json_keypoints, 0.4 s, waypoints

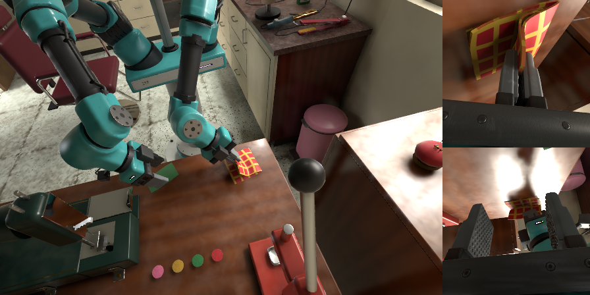R 739 -158 111, -1 50 -87, -100 0 1, 60. L 727 64 44, 22 55 -80, -3 83 56, 3. Camera 1113 -47 599, -62 12 -78, 32 94 -11
{"right": {"points": [740.0, -217.4, 215.1, 778.7, -157.6, 110.7, 699.1, -157.5, 111.6]}, "left": {"points": [701.2, -2.3, 140.0, 727.1, 73.6, 50.0, 727.8, 54.7, 37.2]}}

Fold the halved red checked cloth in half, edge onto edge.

{"right": {"points": [740.0, -217.0, 214.9, 778.6, -157.2, 110.4, 699.0, -157.1, 111.3]}, "left": {"points": [701.0, -8.7, 133.5, 726.9, 70.0, 46.2, 727.6, 54.0, 34.2]}}
